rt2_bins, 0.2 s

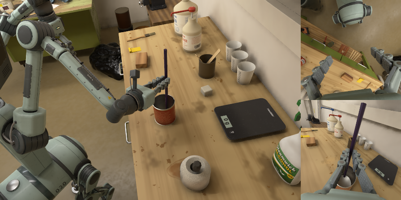R 493 -501 1049, 97 1 -26, 1 -100 0, 11. L 404 -56 1083, 0 0 -100, 0 100 0, 116. Camera -21 -898 1591, 53 49 -69, 59 -80 -12

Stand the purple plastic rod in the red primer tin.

0 131 128 115 128 128 128 255 128 128 128 128 128 128 0
